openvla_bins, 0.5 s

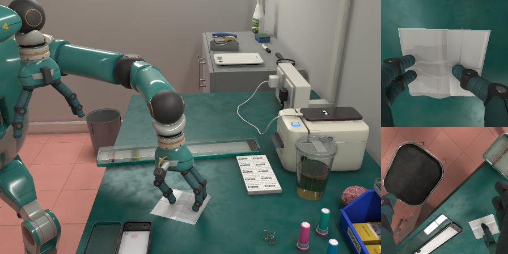R -327 -16 849, 3 89 45, 70 -34 63, 126, tips 0 -75 146, 12 74 147, -12 74 147. L -27 169 861, 10 90 43, -91 -9 40, 48, tips 0 19 145, 12 -46 146, -12 -46 147. Camera 1310, -2 -89 -45

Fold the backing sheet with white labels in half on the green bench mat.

128 128 128 128 128 128 255 128 128 128 128 128 128 128 128 128 129 130 129 136 119 144 100 128 128 128 128 128 128 128 128 128
